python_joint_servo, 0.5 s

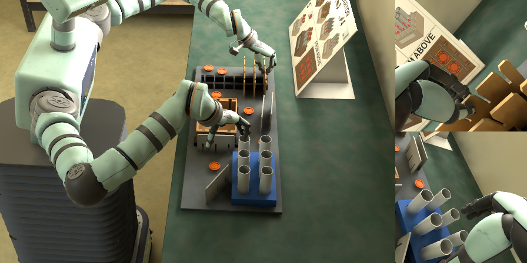R joints 83 85 -44 107 120 -86 40, 534 -258 214, 0 0 -100, 86 51 0, 81, tips 13 -10 103, 18 89 104, 3 90 105. L joints 92 65 -75 95 79 -72 81, 649 217 76, 7 0 -100, -100 -1 -7, 0, tips 13 -34 104, 20 -46 105, 6 -45 105. Torso joints 173. Base. Camera 544 -1227 1146, -6 73 -68, 100 7 -2
right.servo_j([1.456, 1.485, -0.764, 1.875, 2.099, -1.498, 0.706])
right.gripper.move(0.081)
right.move_thumb(0.013, -0.010, 0.103)
right.move_index(0.018, 0.089, 0.104)
right.move_middle(0.003, 0.090, 0.105)
left.servo_j([1.597, 1.143, -1.303, 1.665, 1.387, -1.259, 1.412])
left.gripper.move(0.000)
left.move_thumb(0.013, -0.034, 0.104)
left.move_index(0.020, -0.046, 0.105)
left.move_middle(0.006, -0.045, 0.105)
torso.move(0.173)
base.move(0.000, 0.000, 0.000)

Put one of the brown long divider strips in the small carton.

right.servo_j([1.455, 1.486, -0.763, 1.875, 2.099, -1.497, 0.705])
left.servo_j([1.697, 1.157, -1.274, 1.676, 1.520, -1.374, 1.416])
left.move_thumb(0.014, -0.042, 0.101)
left.move_index(0.019, -0.042, 0.104)
left.move_middle(0.006, -0.041, 0.103)
